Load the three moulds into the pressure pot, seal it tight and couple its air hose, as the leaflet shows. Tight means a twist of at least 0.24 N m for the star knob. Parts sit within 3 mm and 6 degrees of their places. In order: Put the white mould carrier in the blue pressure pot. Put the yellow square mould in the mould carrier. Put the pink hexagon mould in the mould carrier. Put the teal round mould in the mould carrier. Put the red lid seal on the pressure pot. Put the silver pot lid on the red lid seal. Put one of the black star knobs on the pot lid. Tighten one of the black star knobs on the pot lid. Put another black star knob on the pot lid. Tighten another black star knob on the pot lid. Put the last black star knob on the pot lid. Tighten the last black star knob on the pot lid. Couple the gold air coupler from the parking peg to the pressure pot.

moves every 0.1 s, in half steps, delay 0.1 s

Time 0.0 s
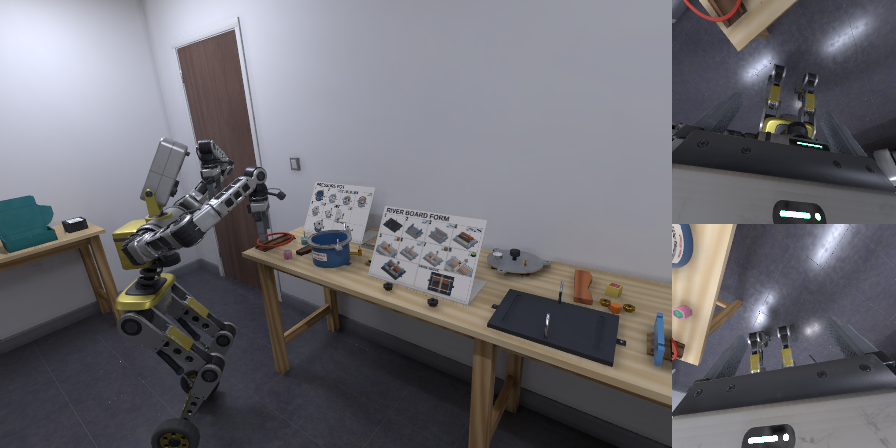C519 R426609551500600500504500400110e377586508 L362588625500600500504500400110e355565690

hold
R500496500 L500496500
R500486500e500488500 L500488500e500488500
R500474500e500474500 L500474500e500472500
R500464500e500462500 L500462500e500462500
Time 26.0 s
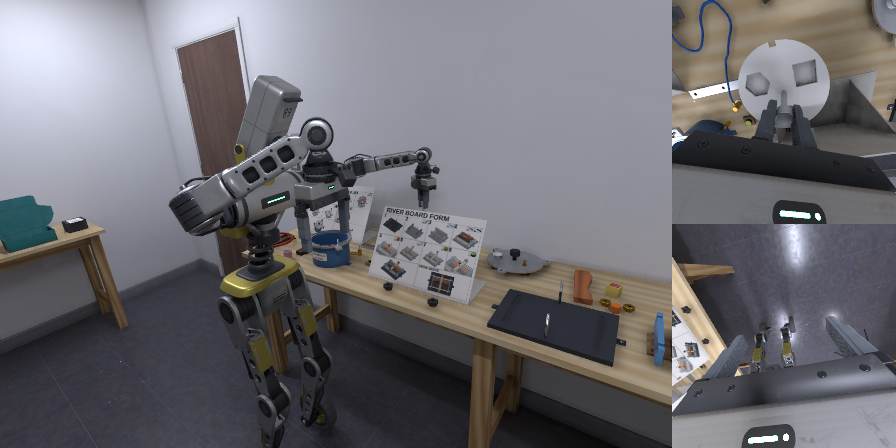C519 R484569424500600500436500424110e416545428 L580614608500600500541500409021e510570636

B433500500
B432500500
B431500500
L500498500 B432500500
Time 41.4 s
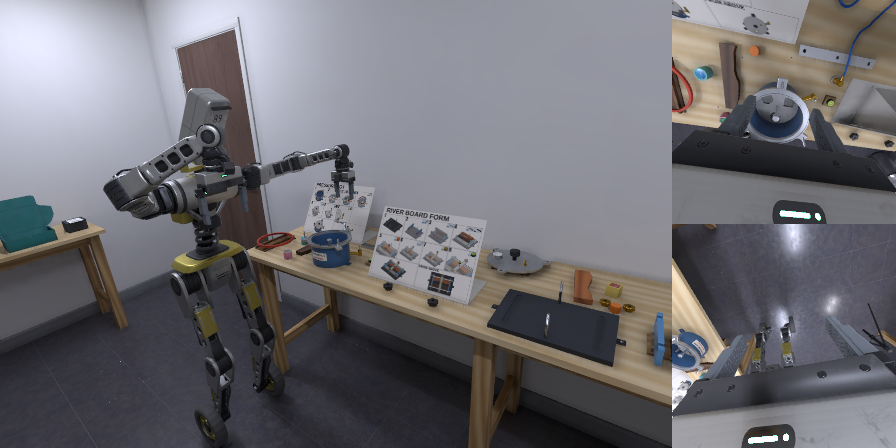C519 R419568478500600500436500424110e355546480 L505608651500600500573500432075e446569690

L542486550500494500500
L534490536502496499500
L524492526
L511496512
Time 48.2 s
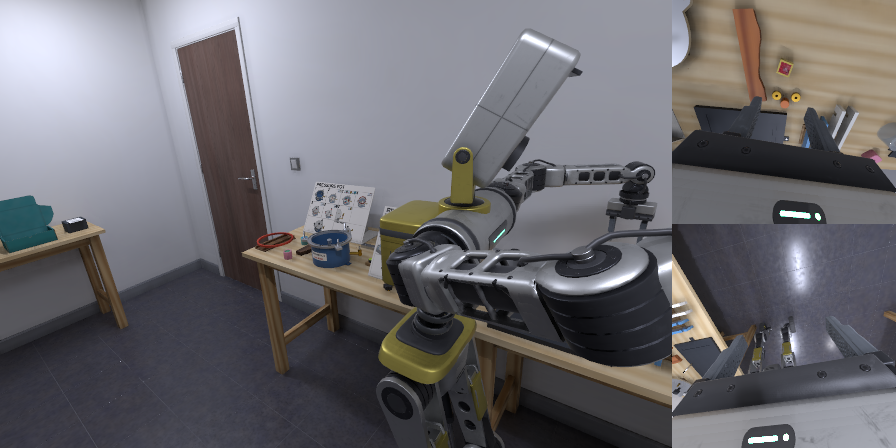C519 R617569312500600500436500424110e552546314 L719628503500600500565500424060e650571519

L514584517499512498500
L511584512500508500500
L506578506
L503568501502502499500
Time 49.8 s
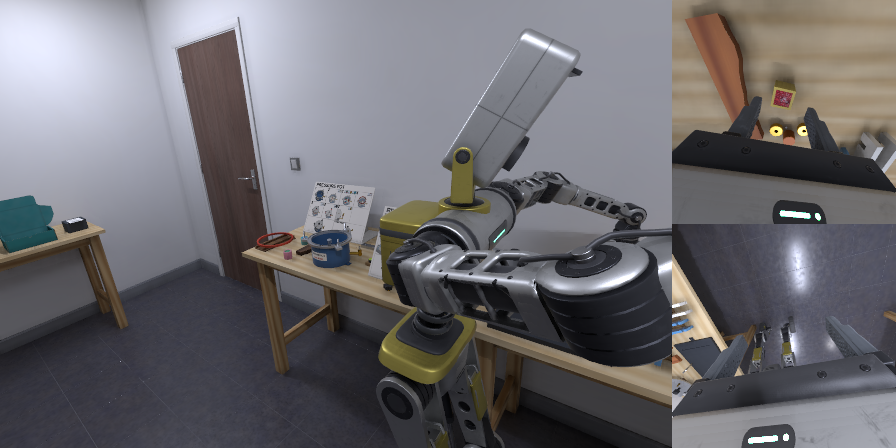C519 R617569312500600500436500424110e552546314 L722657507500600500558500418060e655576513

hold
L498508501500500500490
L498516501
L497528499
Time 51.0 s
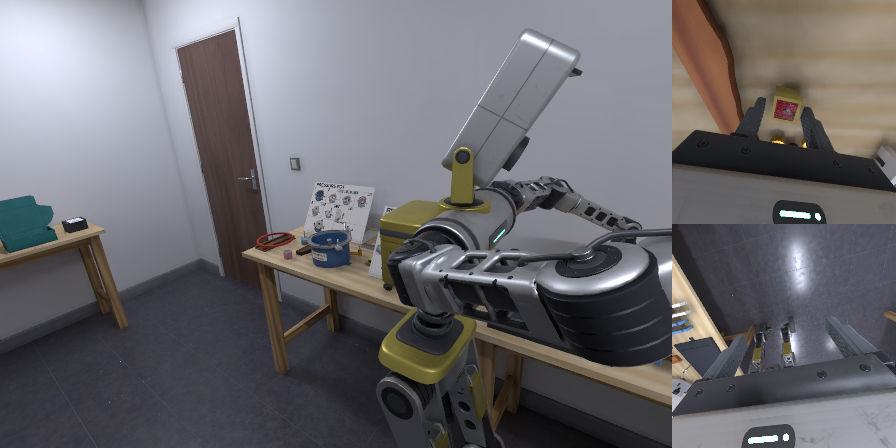C519 R617569312500600500436500424110e552546314 L721669507500600500557500418050e657580511

L500500500500500500460
L500500500500500500460
L500500500500500500460
L498500501500500500490
L498500501500500500490
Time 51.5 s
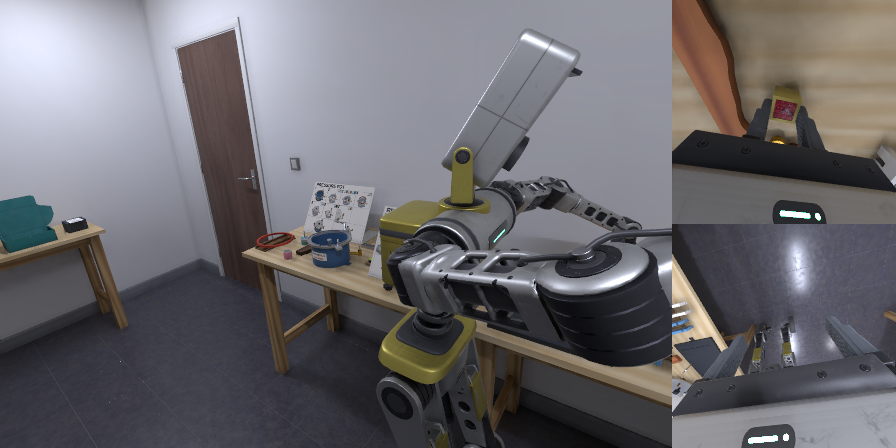C519 R617569312500600500436500424110e552546314 L721669507500600500557500418034e657580511

L500500500500500500490
hold
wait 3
L500482500
L500464500
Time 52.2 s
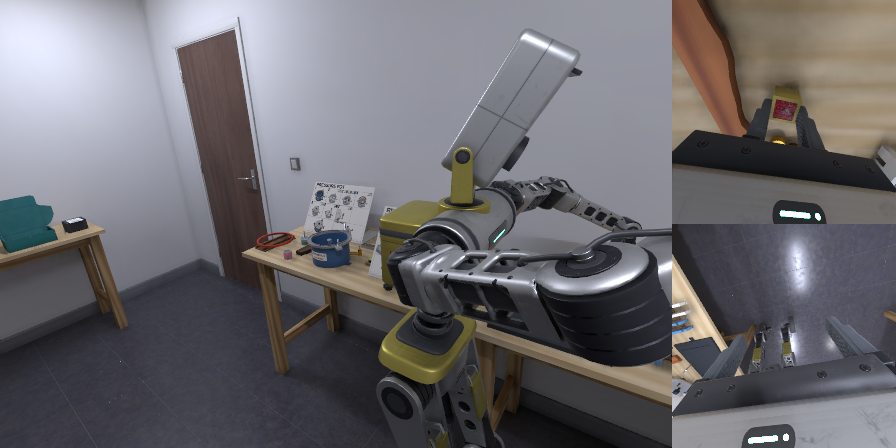C519 R617569312500600500436500424110e552546314 L720668506500600500557500418034e656580511

L500440500
L497424495
L493416492498506501500
L492418486498510501500
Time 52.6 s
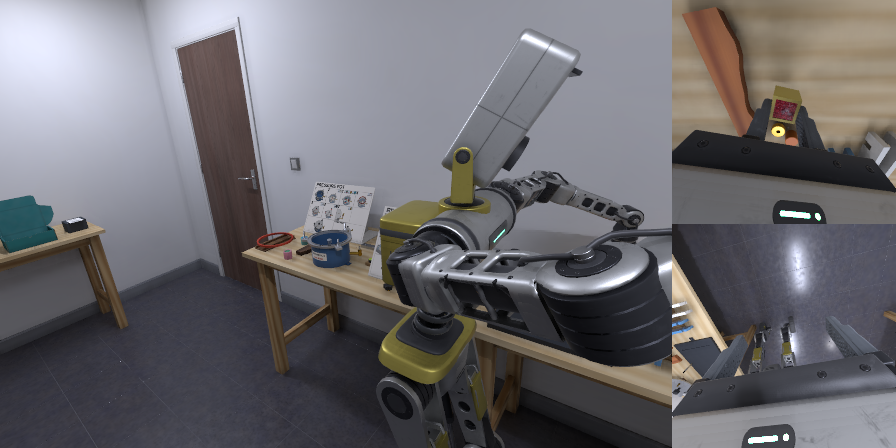C519 R617569312500600500436500424110e552546314 L720654506500600500557500418034e652574517

L488420484500512500500
L486420483500514500500
L484418484500514500500
L486420483500514500500
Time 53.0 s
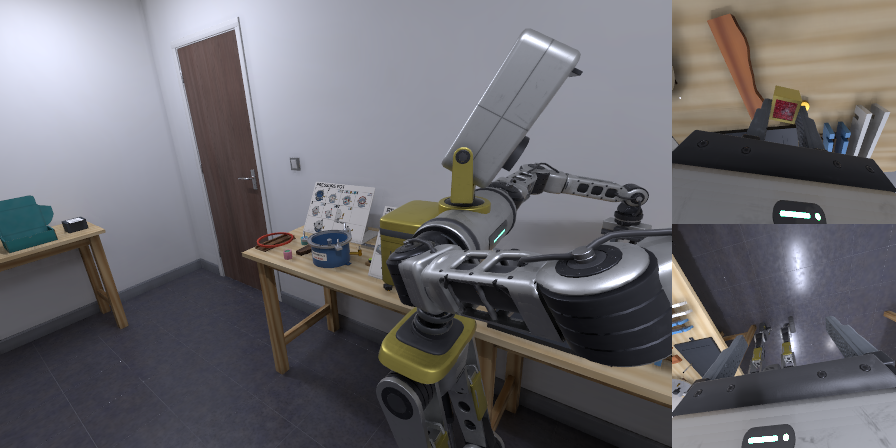C519 R617569312500600500436500424110e553546314 L717636503501600500548500412034e648570521

L485422481501514502500
L485424481499514503500
L486430483498512501500
L487440485500512500500
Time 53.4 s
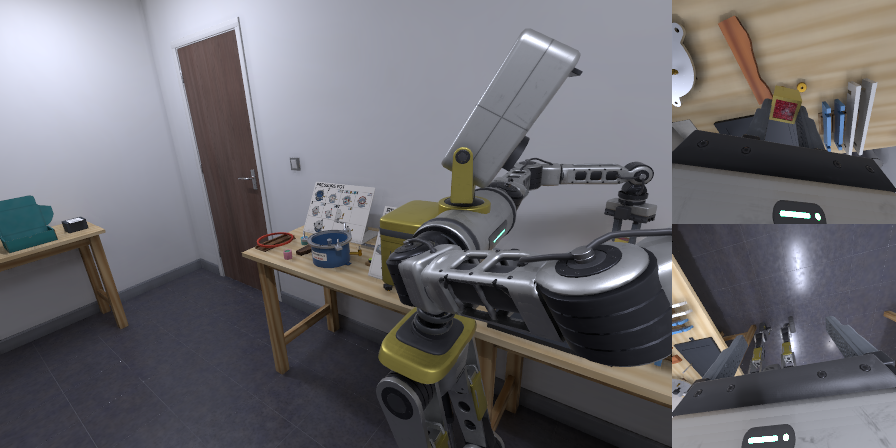C519 R617569312500600500436500424110e553546314 L714619498500600500539500408034e646568523

L491454489500510500500
L496470493
L498486497500502500500
L499496498
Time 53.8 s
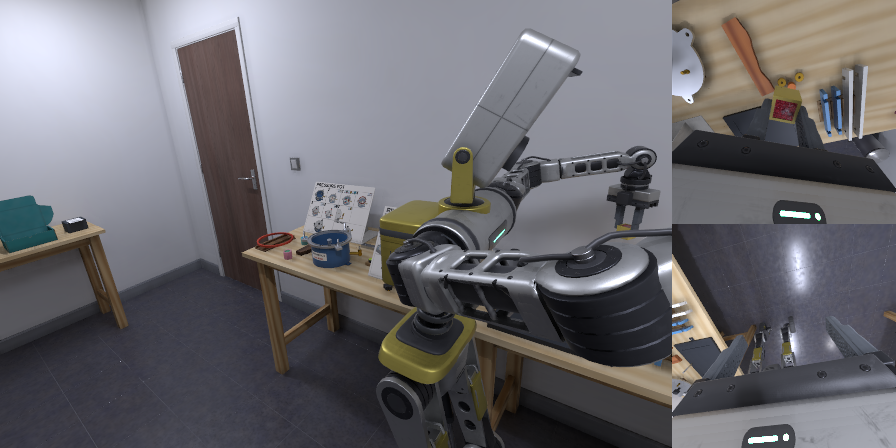C519 R617569312500600500436500424110e552546314 L712610496500600500534500406034e646568522

hold
hold
L500500500 B499500500
B495500500
B491500500
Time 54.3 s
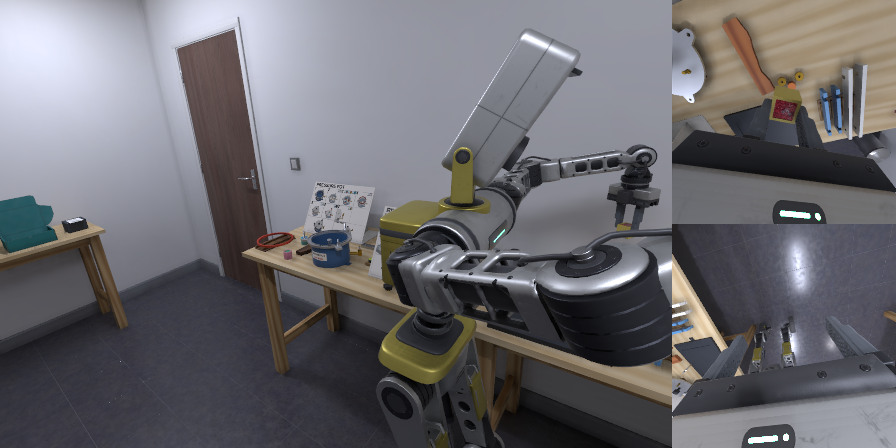C519 R617569312500600500436500424110e552546314 L712610496500600500533500406034e646568523

B486500500
B481500500
B476500501
B472500501
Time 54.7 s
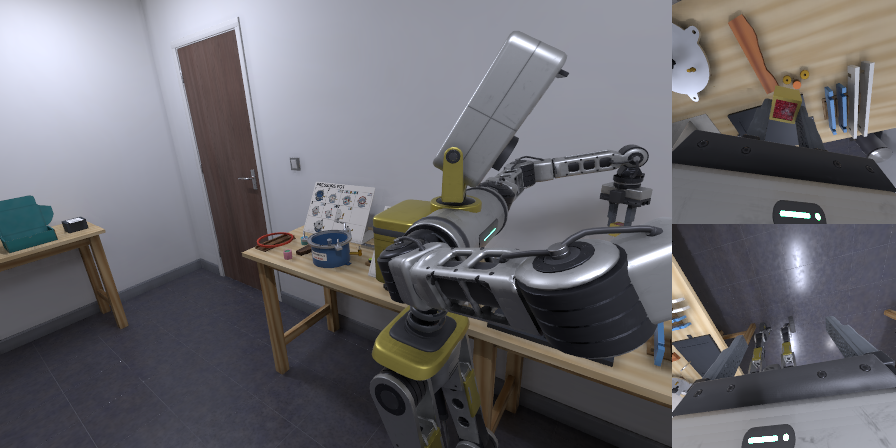C519 R612569316500600500436500424110e546546320 L707610501500600500533500406034e639568528

B468500500
B463500500
B459500501
B455500501
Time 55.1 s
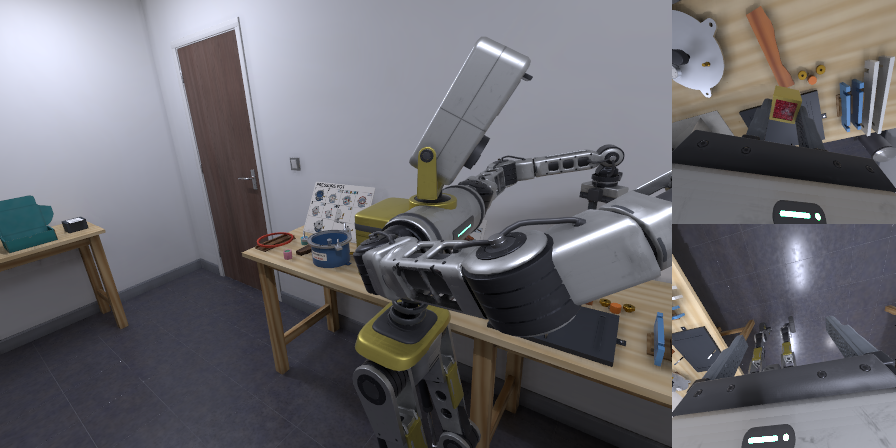C519 R601569326500600500436500423110e534546330 L695610511500600500533500406034e627568538

B452500501
B448500501
B445500501
B442500500
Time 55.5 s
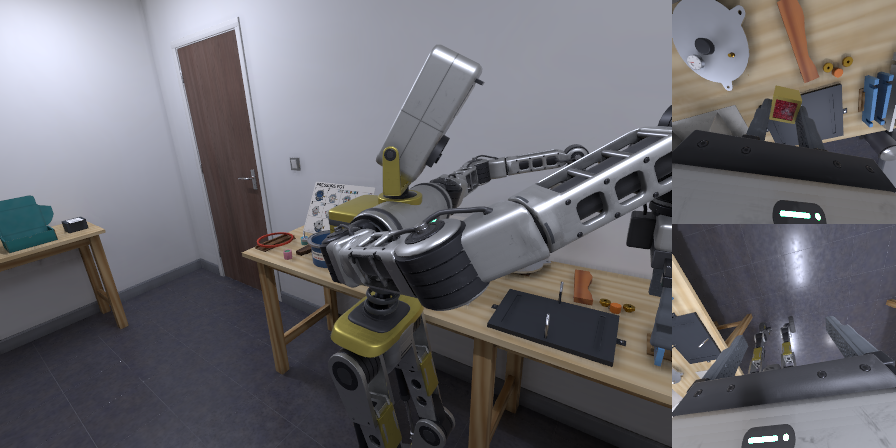C519 R586569338500600500436500423110e522546340 L681610523500600500534500406034e614568549

B439500501
B436500501
B434500501
B432500501
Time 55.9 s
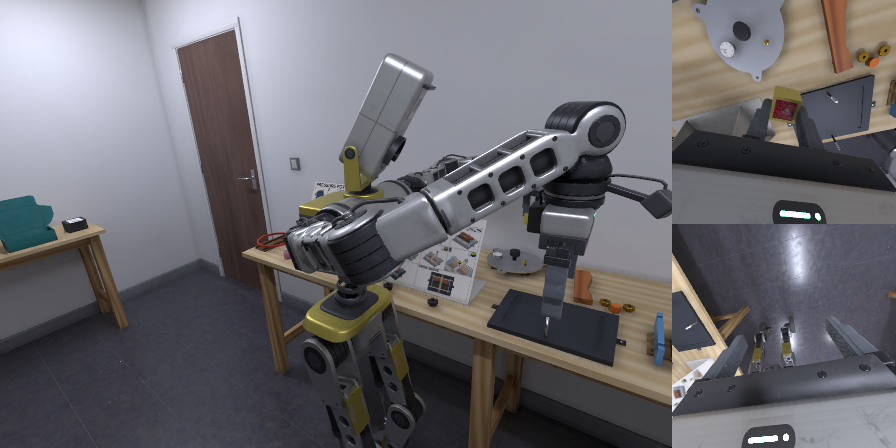C519 R563569358500600500436500423110e496546362 L657610543500600500534500406034e588568571

B430500501
B428500501
B427500501
B426500501
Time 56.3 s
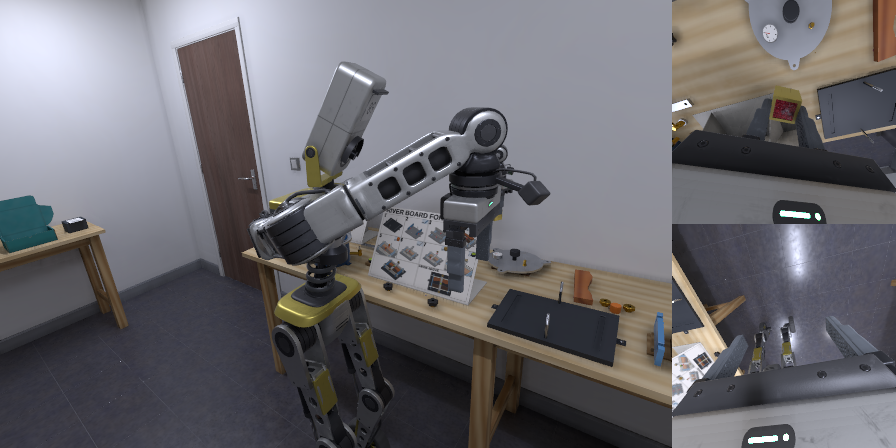C519 R540569378500600500436500423110e472546382 L633610563500600500534500406034e563568591

B426500501
B426500501
B425500501
B426500501
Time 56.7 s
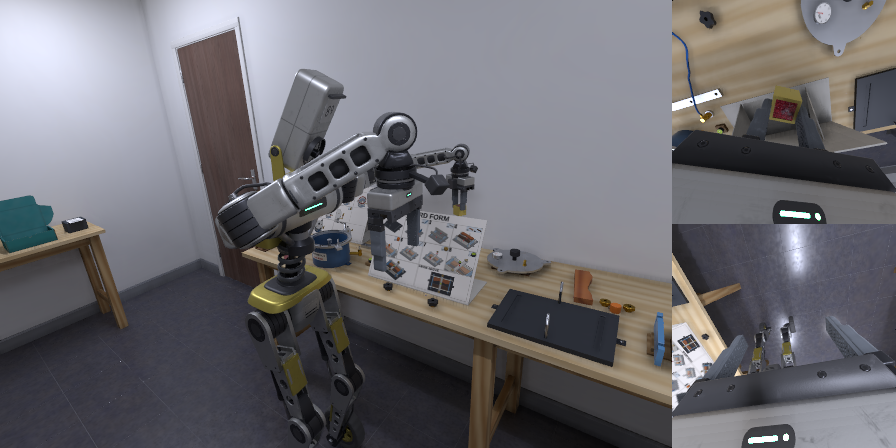C519 R515569399500600500437500423110e447546403 L608610585500600500534500406034e538568613

B427499501
B428499501
B428500501
B430500501
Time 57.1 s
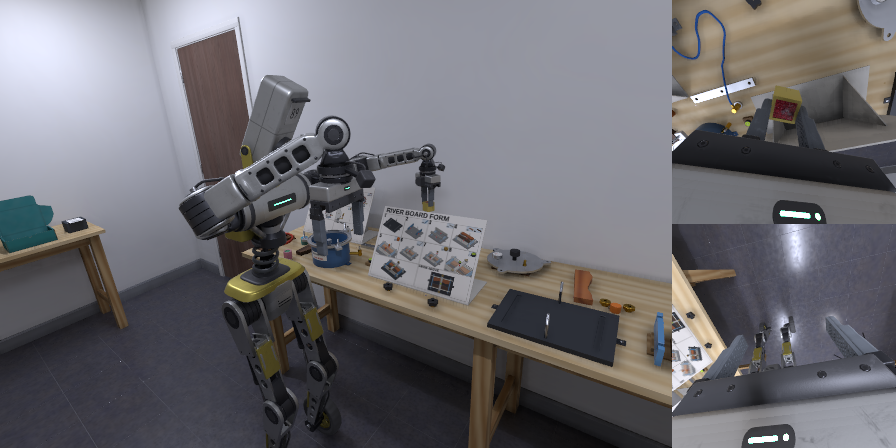C519 R490569419500600500437500423110e422546423 L582610605500600500535500406034e512568633

B432500501
B435500501
B437500501
B440500501
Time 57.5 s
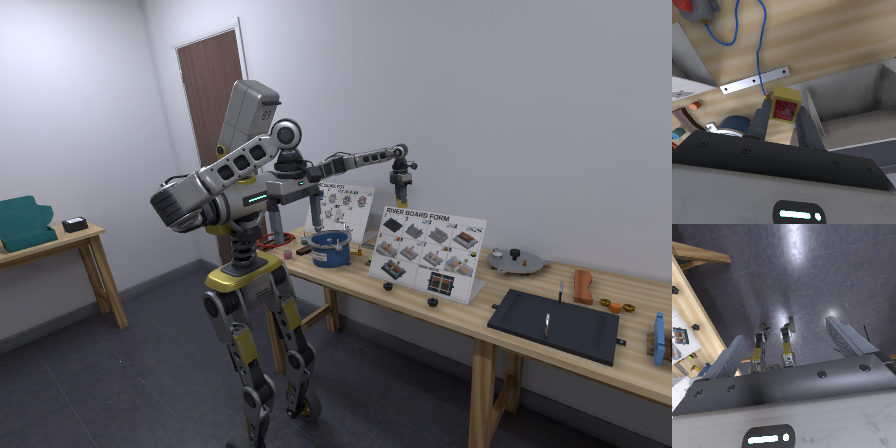C519 R470569436500600500437500422110e405546437 L562610622500600500535500406034e495568647

B443500501
B446500501
B449500501
B452500501
